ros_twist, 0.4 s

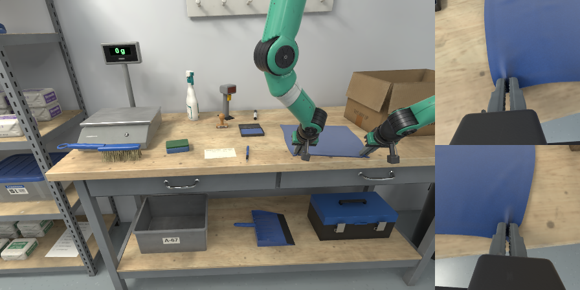R 209 -100 919, 64 3 -76, 4 -100 0, 4. L 190 143 919, 64 3 -77, 4 -100 -1, 5. Base. Camera -640 283 1355, 87 19 -45, 20 -98 -4

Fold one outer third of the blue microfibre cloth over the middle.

right_twist: {linear: {x: 0.063, y: 0.004, z: 0.108}, angular: {x: 0.00, y: 0.34, z: 0.00}}
right_gripper: {position: 0.006}
left_twist: {linear: {x: 0.060, y: 0.002, z: 0.106}, angular: {x: -0.02, y: 0.33, z: 0.00}}
left_gripper: {position: 0.007}
cmd_vel: {linear: {x: 0.000, y: 0.000}, angular: {z: 0.000}}
